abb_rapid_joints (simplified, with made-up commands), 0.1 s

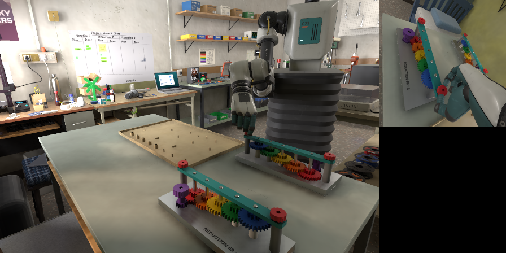R joints 26 -2 90 10 -80 -19, 569 -185 907, 1 -1 -100, 94 35 1, 10, tips 18 30 107, 17 64 108, 6 44 71, -10 41 63, -21 40 57. Torso joints 405. Base. Camera 1293 -84 1160, -88 -37 -30, -38 92 -3
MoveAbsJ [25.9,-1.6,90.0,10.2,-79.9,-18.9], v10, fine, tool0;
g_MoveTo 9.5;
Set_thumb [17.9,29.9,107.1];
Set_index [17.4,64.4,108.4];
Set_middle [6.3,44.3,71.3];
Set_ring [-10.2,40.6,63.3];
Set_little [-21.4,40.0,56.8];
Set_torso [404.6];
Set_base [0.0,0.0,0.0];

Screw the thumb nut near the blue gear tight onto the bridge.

MoveAbsJ [26.0,-1.7,90.0,10.0,-79.9,-18.8], v10, fine, tool0;
g_MoveTo 12.5;
Set_thumb [19.8,27.3,106.6];
Set_index [17.4,67.5,107.9];
Set_middle [6.3,44.3,71.4];
Set_ring [-10.2,40.6,63.1];
Set_little [-21.0,40.0,56.4];
